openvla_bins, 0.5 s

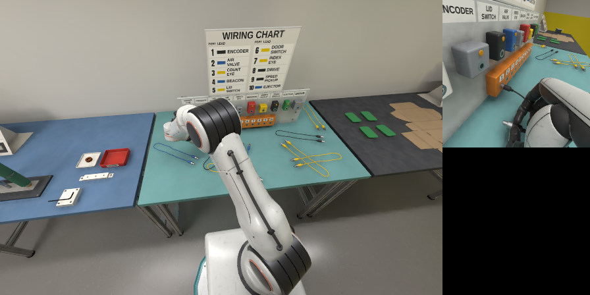R -107 -45 993, -10 27 96, 98 -16 14, 0, tips 25 50 155, 26 80 157, 9 63 94, -14 60 83, -31 58 76. Base. Head -8 49. Camera 1594, 0 -66 -75

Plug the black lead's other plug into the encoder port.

129 138 139 128 128 128 1 128 128 128 128 128 128 127 128 126 128 129 127 128 129 126 128 128 128 128 128
